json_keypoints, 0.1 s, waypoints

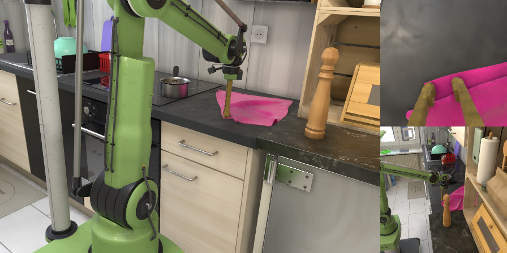R 632 46 918, -1 0 -100, 84 54 0, 28. Camera -431 -527 1312, 76 54 -36, 59 -81 5
{"arm": {"points": [632.6, 45.7, 1038.2, 611.9, 33.1, 918.2, 652.0, 59.0, 918.1]}}

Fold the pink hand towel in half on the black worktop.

{"arm": {"points": [633.4, 45.4, 1027.9, 613.0, 32.8, 907.9, 652.9, 58.9, 907.8]}}
